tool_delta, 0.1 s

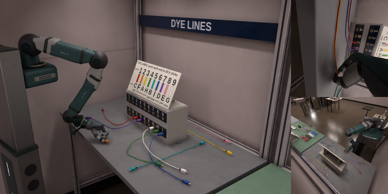R -229 722 1328, 58 60 -55, 70 -3 71, 1, tips 14 34 124, 16 57 125, 7 44 66. Base. Camera 737, 0 34 94, 100 1 0

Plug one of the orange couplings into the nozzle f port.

R477506485499498496499t506522491i504479491m500500497 B500500500
